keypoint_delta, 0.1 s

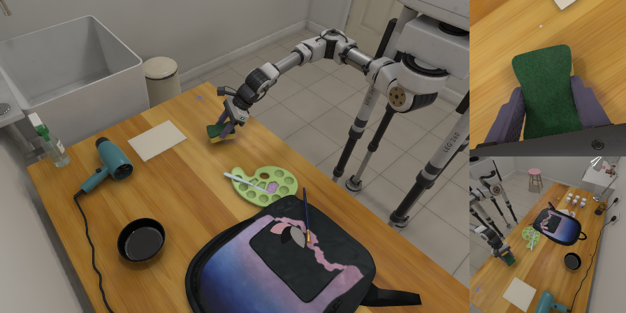R -50 796 807, -56 81 -17, -29 0 96, 48. Camera 846, 0 76 65, 100 0 0

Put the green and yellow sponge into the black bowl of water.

R464480471500500503500500494
